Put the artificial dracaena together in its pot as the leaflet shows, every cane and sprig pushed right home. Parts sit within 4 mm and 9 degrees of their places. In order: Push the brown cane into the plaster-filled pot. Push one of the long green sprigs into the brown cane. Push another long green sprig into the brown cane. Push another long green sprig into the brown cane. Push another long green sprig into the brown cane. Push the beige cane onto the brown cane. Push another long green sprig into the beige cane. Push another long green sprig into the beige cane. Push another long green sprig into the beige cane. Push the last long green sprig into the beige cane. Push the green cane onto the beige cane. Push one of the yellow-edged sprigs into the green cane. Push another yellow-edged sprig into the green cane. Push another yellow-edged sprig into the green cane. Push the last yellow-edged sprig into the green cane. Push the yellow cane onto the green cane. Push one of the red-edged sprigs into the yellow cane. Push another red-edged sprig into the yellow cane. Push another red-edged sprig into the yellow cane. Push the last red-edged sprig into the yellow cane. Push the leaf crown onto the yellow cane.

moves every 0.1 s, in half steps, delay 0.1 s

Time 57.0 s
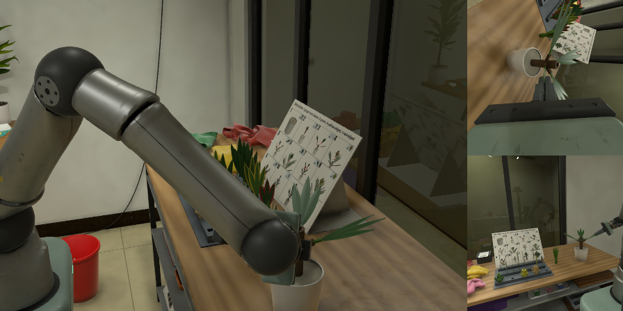C522 R524618441522553582514415551001e442538425

R503506508
R503506508
R503506508
R503506508
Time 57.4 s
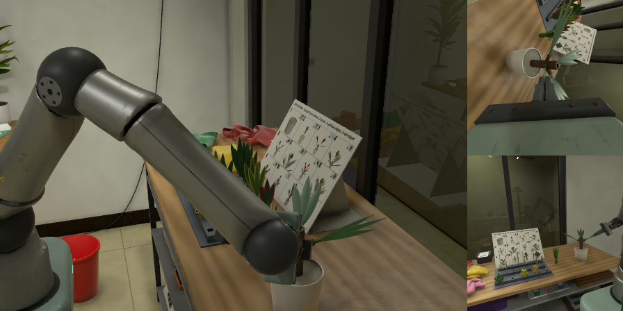C522 R524619443522553582514415551001e443538426

R503504508
R501504507
hold
hold
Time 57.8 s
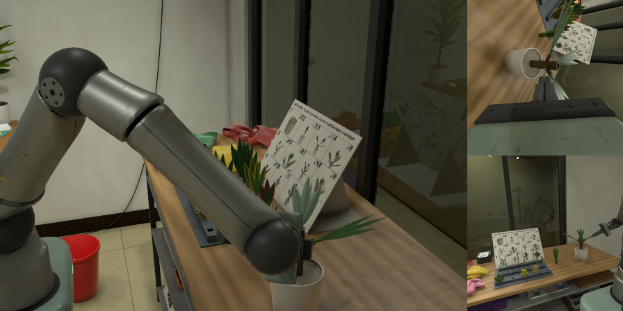C522 R525620445522553582513415551001e443538426

hold
R500500500500500500524
R498500499
hold
hold
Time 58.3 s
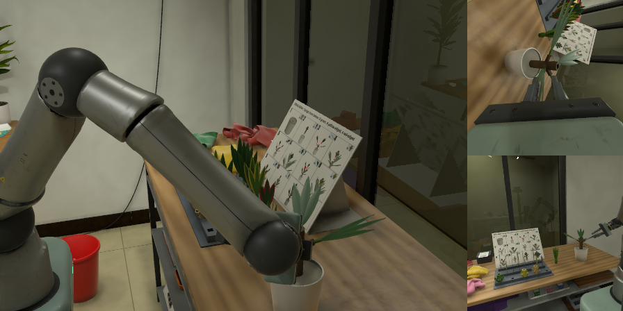C522 R524620445522553582513415551025e443538426

hold
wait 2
R498492490
R495486478
R490476462
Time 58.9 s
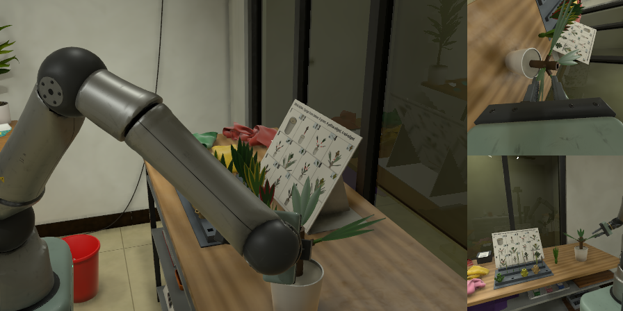C522 R524619443522553582513415551025e443538426

R487468449
R485462441
R483460440
R481466453496500503500
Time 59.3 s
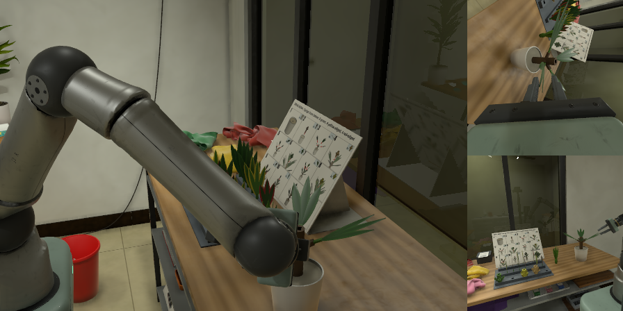C522 R521612432522553582513415551025e440537423

R477472471491500505500
R462478499486500506500
R449482526483502507500
R439486555480502508500
